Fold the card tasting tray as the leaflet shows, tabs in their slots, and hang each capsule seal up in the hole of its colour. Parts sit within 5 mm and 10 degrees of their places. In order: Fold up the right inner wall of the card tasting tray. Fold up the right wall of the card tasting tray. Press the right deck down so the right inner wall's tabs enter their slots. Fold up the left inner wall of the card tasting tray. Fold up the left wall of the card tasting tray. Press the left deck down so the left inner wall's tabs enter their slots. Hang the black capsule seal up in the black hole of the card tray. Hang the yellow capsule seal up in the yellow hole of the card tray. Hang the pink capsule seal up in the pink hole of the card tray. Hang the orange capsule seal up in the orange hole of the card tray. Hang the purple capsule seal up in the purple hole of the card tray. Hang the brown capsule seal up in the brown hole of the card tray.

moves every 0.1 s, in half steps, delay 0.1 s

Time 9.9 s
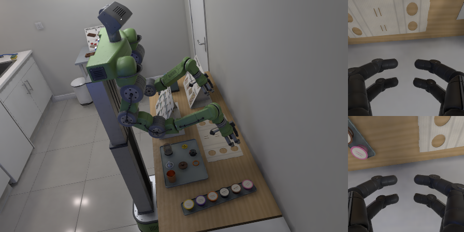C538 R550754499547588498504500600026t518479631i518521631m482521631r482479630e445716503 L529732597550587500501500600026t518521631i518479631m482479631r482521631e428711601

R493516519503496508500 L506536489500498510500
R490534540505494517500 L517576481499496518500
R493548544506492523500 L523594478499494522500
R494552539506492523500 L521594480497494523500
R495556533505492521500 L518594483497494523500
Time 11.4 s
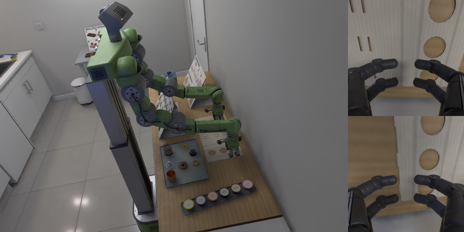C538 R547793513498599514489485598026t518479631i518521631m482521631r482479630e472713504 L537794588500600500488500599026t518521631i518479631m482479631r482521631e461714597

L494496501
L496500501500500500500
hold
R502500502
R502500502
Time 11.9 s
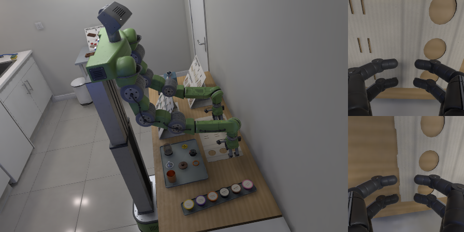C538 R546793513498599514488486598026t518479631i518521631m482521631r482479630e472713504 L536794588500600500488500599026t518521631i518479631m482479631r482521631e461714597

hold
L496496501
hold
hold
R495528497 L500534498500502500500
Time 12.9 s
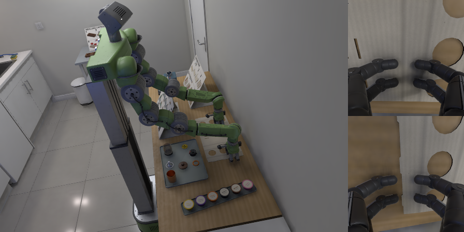C538 R546804513498599515488485598026t518479631i518521631m482521631r482479630e475715504 L538805588501600500488500599024t518520629i518480629m482480629r482520629e466715596

R501510508 Lt500501503i500498503m500498502r500501502
R500508514
R497508521t500499501 Li500498504m500498503r500501503
R495506523r500500501 Lt500502504i500497504
Lm500497503
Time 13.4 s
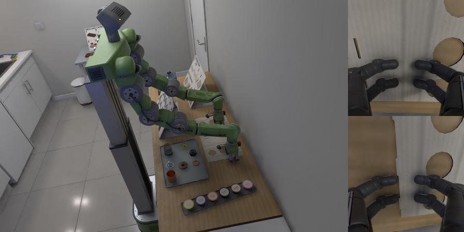C538 R546804515499599514488486598026t518479630i518521631m482521631r482477630e475715505 L538805588501600500488500599024t518520629i518480629m482480629r482520629e466714596

R496508511t500500501r500503501 Lt500502504i500496504m500497503r500502503
Rt500501501 Lt500502504m500496503r500502503
R495508509500500502500r500505501 Lt500502505i500496505m500496504r500502504
Rt500501500i500499500m500499500r500503500 Li500495505
Rt500504499i500496499m500496499r500505498 Lm500495504
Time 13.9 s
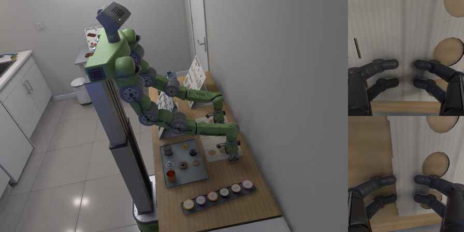C538 R546804515499599513489487598028t518477631i518521631m482521631r482475631e475715505 L538805588501600500488500599024t518520630i518481629m482480630r482520630e466714596

R497508509t500506497i500493497m500493497r500509496
R497500507i500493496m500493496 Lt500503504i500494504r500503503
R497488507t500506498i500495498m500495498 L490528502
R497478509498500500500t500504499i500499500m500499500r500506498 Lm500494503
R498474510494500499500t500503499i500502502m500502502r500504499 Lt500504504i500493504r500504503
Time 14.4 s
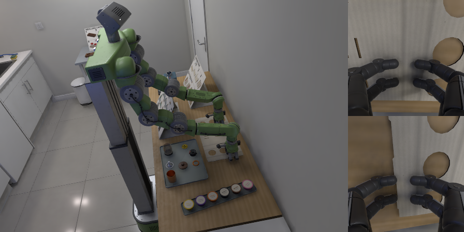C538 R546803515499599513489487598019t518479630i518514627m482514627r482477630e474715505 L538804588501600500488500599023t518520630i518481630m482480630r482520630e466715596

R496472515490500500500t500502499i500504502m500504502r500503499 Li500493505
R497470517488500500500t500501500r500502500 Li500492505m500493503
R497468521486500500500i500503501m500503501
R497468523486500500500t500501499r500502499 Lt500504505
R496468527486500500500i500502501m500502501 Li500491505m500493504r500505503
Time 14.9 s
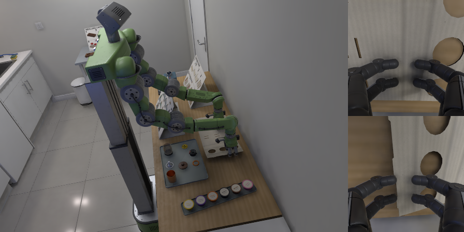C538 R546795517501600504489496599023t518478631i518517629m482517629r482475631e471714508 L538804588501600500488500599023t518520630i518480630m482480630r482520630e466714596

R495468533486500500500e497486521 Lt500505505
R496470537484500500500r500503499e498482525 Le502500500
R494472541484500500500i500501500m500501500 Li500490505
R495478545482500501500 Lr500505503
R493482548482500501500t500505498i500499499m500499499r500506498
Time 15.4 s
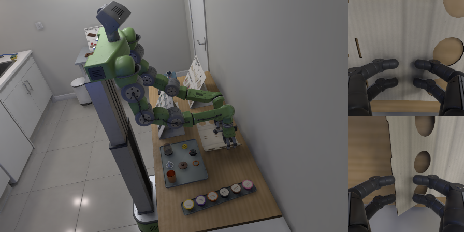C538 R545785523502599489489511599027t518476631i518519630m482519630r482474631e470711513 L538804588501600500488500599024t519520630i518480630m482479631r482520631e467714596

R495486547484500499500t500506498i500496498m500496498r500508498 Li500490505
R495492543488500500500 Lt499506504
R496498527492500501500 Lt499506505i500490505r500506503
R499506506500500502500
R503514477513500504500i500501501m500501501r500502501 Lt500506505i500489505
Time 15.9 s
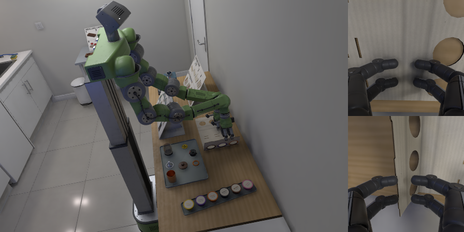C538 R544781533504597476489524596019t518480629i518516628m482516628r482479628e471709520 L538804588501600500488500599025t518520630i518480630m482479631r482521631e467714596

R505522453525500504500i500502501m500502501
R507530440533500505500t500500501i500503501m500503501r500501502
R507536440535500505500t500501501i500500501m500500501
R506546444533500505500t500499501i500502501m500502501
R507554452531500503500t500498501i500504501m500504501r500499501
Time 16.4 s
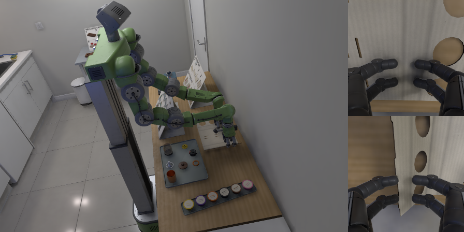C538 R545786522501600498489502599020t518481630i518517629m482517629r482480630e470712511 L538804588501600500488500599026t518521631i518479630m482479631r482521631e467714596

R507554465529500504500 Lt500507505
R505550477525500502500t500499500
R504540489516500501500e511518482
R501532496510500500500e500532490 Le500504500
R500516500e495528495 Lm500494503e504494499
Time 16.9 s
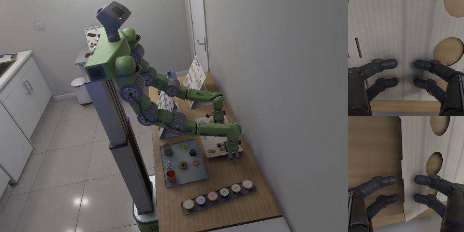C538 R546800514497597523489477597026t518479631i518521630m482521630r482479631e474717502 L538804587501600500488500599026t518521631i518479630m482479631r482521631e466714596

R500504502 Li500490506
hold
hold
Li500491506
Ri500499500
R502504502 Lr500504503
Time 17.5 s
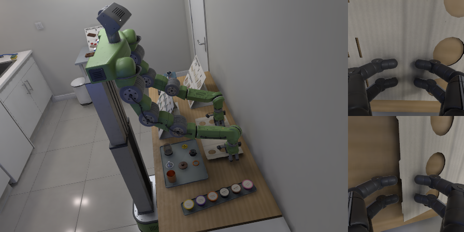C538 R546801514498597524489476596026t518479631i518521630m482521630r482479631e474718502 L538804587501600500488500599026t518521631i518479631m482479631r482522631e467713596

Ri500499501
hold
R502502502
hold
hold
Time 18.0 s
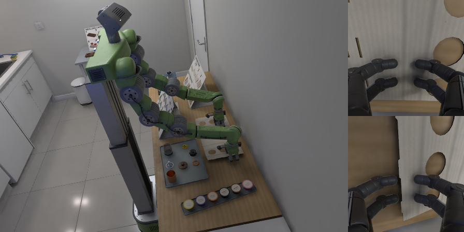C538 R546802514497597524489476596025t518479631i518520631m482521630r482479631e474718502 L538804587501600500488500599026t518521631i518479631m482478631r482522631e467713596

Ri500501500 Li500490505m500495502r500503502
R501502506
R500504512498500500500 Lt500506504m500496502
R499504520494500499500
R498504525490500498500
R498506525484500499500i500501500
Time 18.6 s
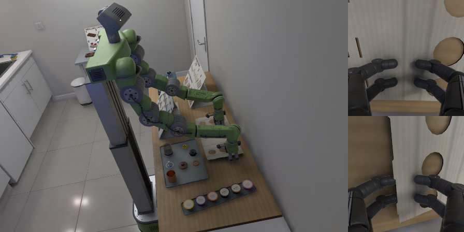C538 R545802517498598521489479597025t518479631i518520630m482521630r482479631e474718503 L538804587501600500488500599026t518521631i518479631m482478631r482522631e467713596

R499510518475500498500 Lm500497502
R502512510469500497500r500501499 Lr500502502
R501514506465502497500i500503502
R501510508467502497500i500504503m500501502r500503498 Lt500506503m500498502
R500504512471500496500t501503498m500501503 Lt500505503
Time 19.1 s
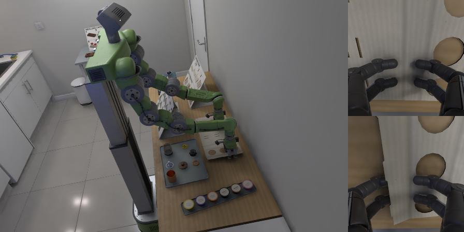C538 R545804518501600496489504599026t518477632i518519628m482520628r482477632e472719509 L538804587501600500488500599026t518521631i518479630m482478631r482522631e467713596

R500500514473500498500i500505504m500502504r500504498
R500500516475500498500i500506505m500504504 Lr500501502
R499500518475500498500t500504498
R497500521478500499500i500506504m500505503r500505497 Lt500501501i500500502m500502500r500498500
R498500525482500499500t500504497i500506503m500505502r500506497 Lt500497499i500505499m500506498r500494498
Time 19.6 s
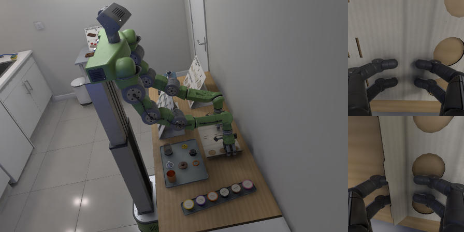C538 R545803520504596473489527596027t519477631i518521631m482519631r482477631e473718517 L538804587501600500488500599026t518522630i518479630m482478630r482522630e467713596

R498502527488500500500t500505497m500505502 Lt500496498i500508497m500508497r500492497
R496500529496500501500i500504501 Lt500495499
R496500529504500501500t499504499i500504501
R496500529514500502500m500504501 Lt500499502i500499501m500500501r500500501
R496502529523500503500i500502500 Lt500500503i500497503m500498502r500502502
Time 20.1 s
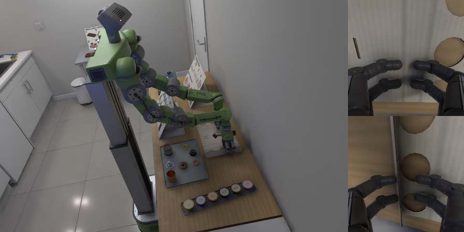C538 R545802526503596472489528595029t519478631i518523632m482522632r482479630e474717520 L538805588501600500489500599015t518518627i518486626m482485627r482515627e467713596

R498504525527500502500i500500499m500500499r500504499 Lt500501503i500496503m500497503r500503503
R497508521527500504500i500497498m500497498 Lt500502503i500496503m500496503
R498510514525500504500 Li500495503r500504503
R499508508523500503500 Lt500503503r500505503
R499506504516502502500m500499500r500500501 Lm500495503
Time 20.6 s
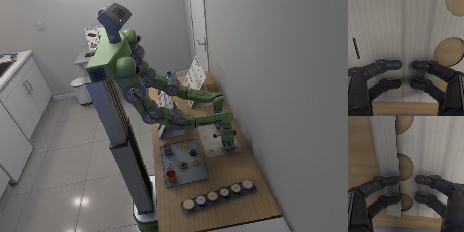C538 R544803532501600495488505599024t518482629i518522631m482522631r482482629e473718516 L538805588501600500489500599015t518517627i518486627m482485627r482515627e467713596

Rt500500501r500499501 Lt500503504i500494504
Rt500499501r500498502
Rt500498501
Rt500497501r500497502 Lr500505503
Rr500497502
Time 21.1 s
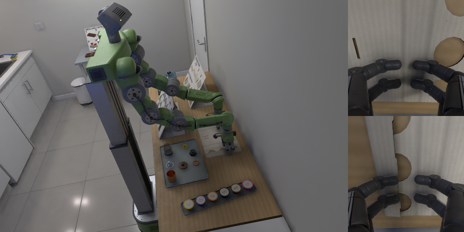C538 R544803532500600500489500599024t518482629i518522631m482521631r482482629e472719515 L538805588501600500489500599015t518517627i518485627m482484627r482515627e467713596

Rt500497502r500497502
Rr500496502
Rt500497502r500496503
hold
Rt500497502r500496503
hold
R499500504t500497502
R497488519r500495503
R493470535
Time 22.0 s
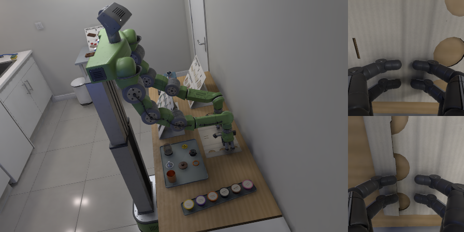C538 R544803533500600500489500599028t518478632i518521631m482521631r482478632e472719515 L538805588501600500489500599015t518517627i518485627m482484627r482516627e467713596

R494452550t500501499r500499500
R497456543t500502499r500501499
R497480521t500502499r500503498
hold
R500500500r500502499
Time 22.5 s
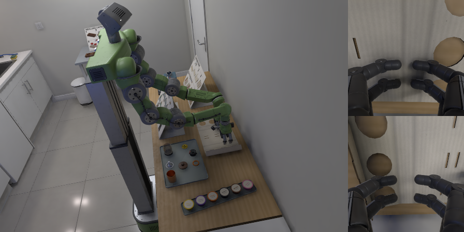C538 R542794542500600500489501599027t518479631i518521631m482521631r482477631e471718518 L538805588501600500489500599016t518517627i518485627m482484627r482516627e467713596

R502500500
hold
hold
hold
R498476486502464500500t500494500i500505500m500506500r500495500
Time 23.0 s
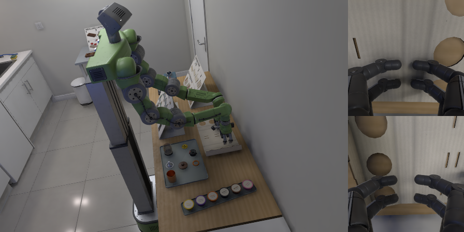C538 R543794542500600500489500599026t518479631i518521631m482521631r482479631e471718518 L538805588501600500489500599016t518517627i518485627m482484627r482516627e467713596

R496456472500430500500t500490501i500509500m500510500r500490500
R493458457500418500500r500491500
R489472445500416500500t500495500
R488484439498416500500
R490492437498416500500t500500499i500501500
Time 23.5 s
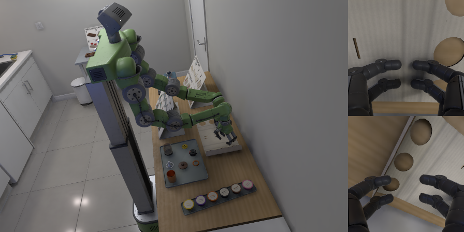C538 R541786532501600501431500573045t518469631i518530631m482531631r482469631e466717513 L538805588501600500489500599016t518517627i518485627m482484627r482516627e467713596

R490500435498416502500
R488506435498416502500
R489516441498416500500
R492524449500422500500
R495516468500452500500
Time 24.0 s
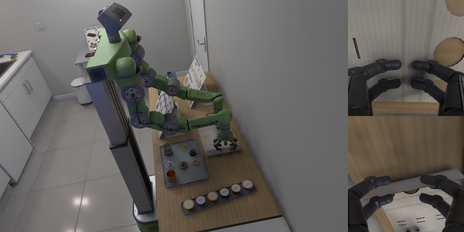C538 R538787515500600500400500503045t518469631i518531631m482531631r482469631e462717507 L538805588501600500489500599016t518517627i518485627m482484627r482516627e467713596

R498506490498482500500
hold
hold
hold
hold
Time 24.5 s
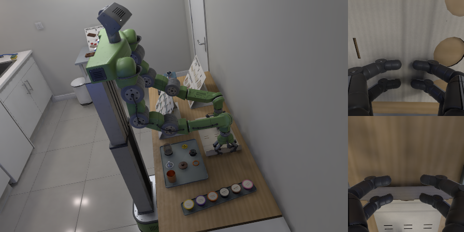C538 R537789512500600500401500489045t518469631i518531631m482531631r482469631e462717506 L538805588501600500489500599016t518517627i518485627m482484627r482516627e467713596

R500498500
hold
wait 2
R503536493
R506570487500498500500
R505576491
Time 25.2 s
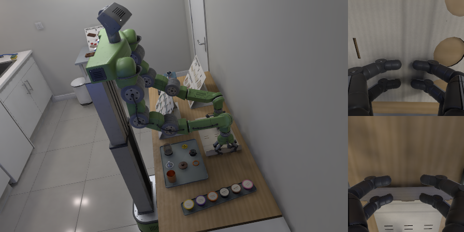C538 R538791511500600500401500489045t518469631i518531631m482531631r482469631e462718506 L538805588501600500489500599016t518517627i518485627m482484627r482516627e467713596

R502562500
R499540504
R499518508
R498504514
R497502519
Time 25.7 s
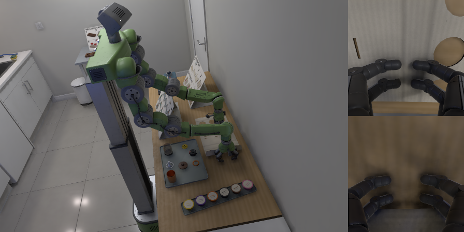C538 R538805511500600500401500488045t518469631i518530630m482531630r482469630e465720506 L538805588501600500489500599016t518517627i518485627m482484627r482516627e467713596

R498496514
R497488509i500501500
R497480509
R498476512
R499472516
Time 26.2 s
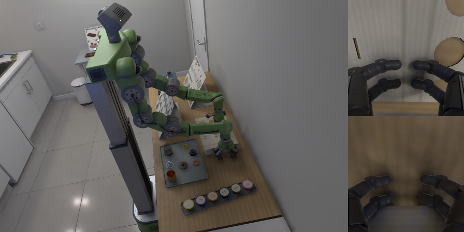C538 R538802514500600500401500488046t518469631i518531631m482531630r482469631e463720507 L538805588501600500489500599016t518517627i518485627m482484627r482516627e467713596

R497474519
R497486523
R498498527500500500500
R495512533
R494524541
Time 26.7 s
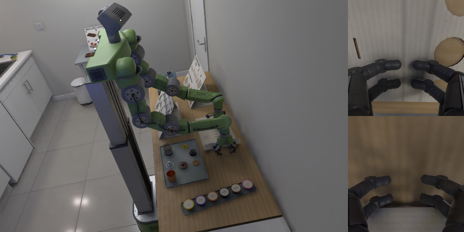C538 R537797518500600500401500488046t518469631i518531631m482531630r482469631e463720508 L538805588501600500489500599016t518517627i518485627m482484627r482516627e467713596

R495526543
R494522539
R496514525r500501500
hold
hold
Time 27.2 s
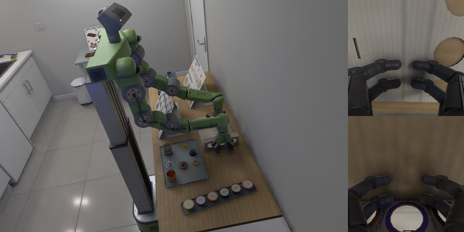C538 R536802528500600500401500488046t518469631i518531631m482531631r482469631e464720511 L538805588501600500489500599016t518517627i518485627m482484627r482516627e467713596

hold
R500502510
R499502518
R499498516
R498492510r500500499
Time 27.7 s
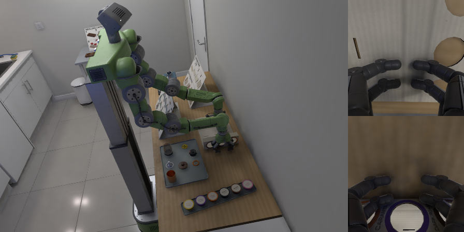C538 R536803529500600501401500488046t518469631i518531631m482531631r482469631e464720512 L538805588501600500489500599016t518517627i518485627m482484627r482516627e467713596

R499486508
R500484510
R500482514m500500501r500501500
R498486512
R500502500
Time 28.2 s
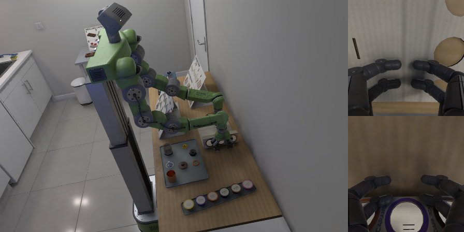C538 R536799531500600500401500488046t518469631i518531631m482531631r482469630e463720513 L538805588501600500489500599016t518517627i518485627m482484627r482517628e467713596

R502518488
R502528490
R502528500
R499518508m500500499
R498506514
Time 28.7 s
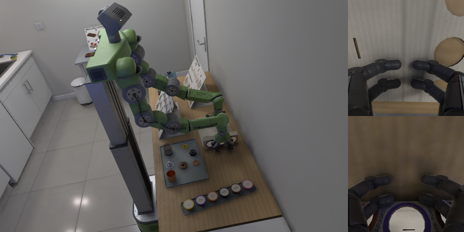C538 R536804530500600501401500488046t518469631i518531631m482531631r482469630e464721512 L538805588501600500489500599016t518517627i518485627m482484627r482516627e467713596

R497496521
R496488525
R496486527
R498486527r500499501
R496488527
